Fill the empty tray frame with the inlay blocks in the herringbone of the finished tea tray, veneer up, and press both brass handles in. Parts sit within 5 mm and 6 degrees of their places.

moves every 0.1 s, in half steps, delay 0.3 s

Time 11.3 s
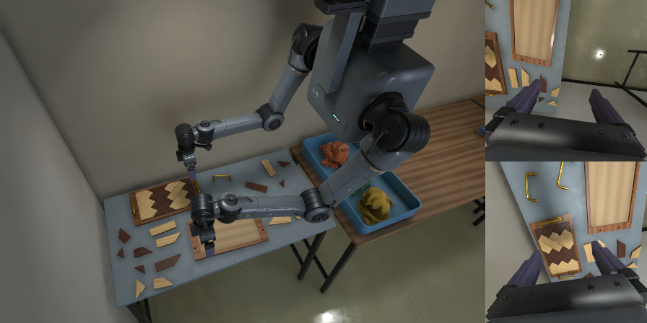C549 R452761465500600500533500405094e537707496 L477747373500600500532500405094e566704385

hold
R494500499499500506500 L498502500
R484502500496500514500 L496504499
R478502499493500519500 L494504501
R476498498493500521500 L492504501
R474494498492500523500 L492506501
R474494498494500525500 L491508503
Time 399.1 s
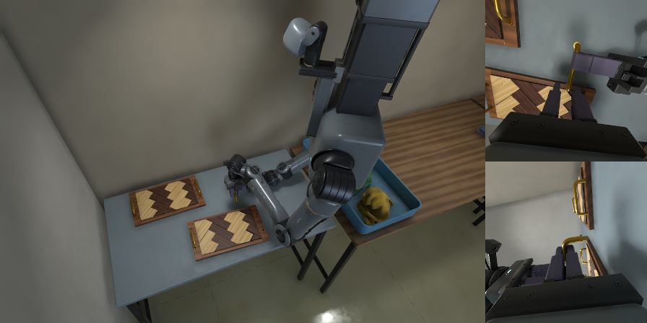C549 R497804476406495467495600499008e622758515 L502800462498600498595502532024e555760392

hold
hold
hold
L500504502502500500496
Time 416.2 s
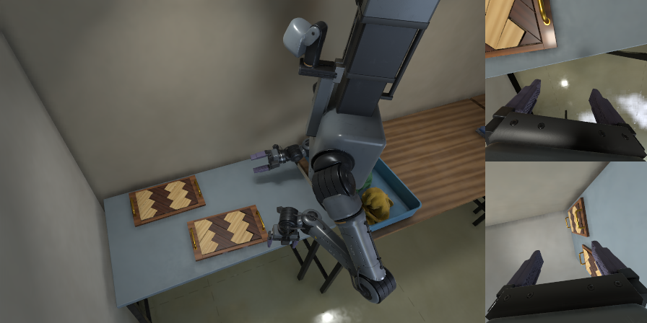C549 R522784497404520481520598504093e656734522 L552801398499600500600501498094e611735335

hold
hold
hold
hold
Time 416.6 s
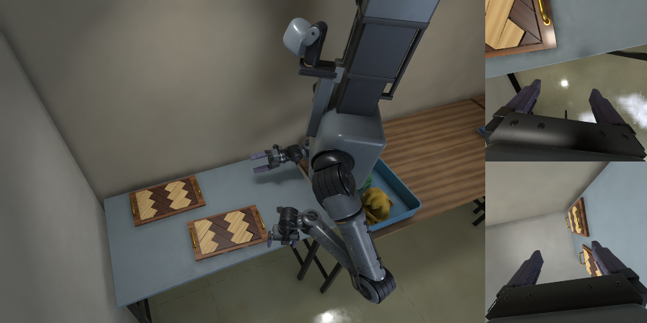C549 R522784497404520481520598504093e656734522 L552801398499600500600501498094e611735335

hold
hold
hold
hold
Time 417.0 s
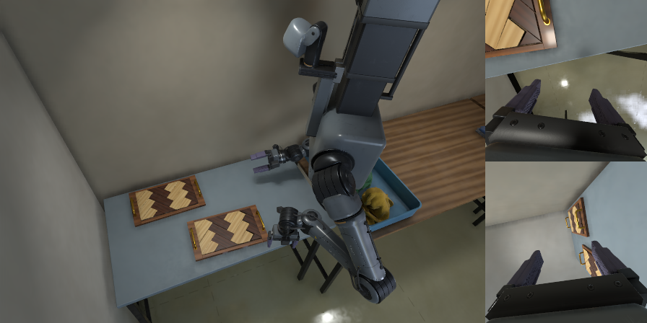C549 R522784497404520481520598504093e656734522 L552801398499600500600501498094e611735335

done
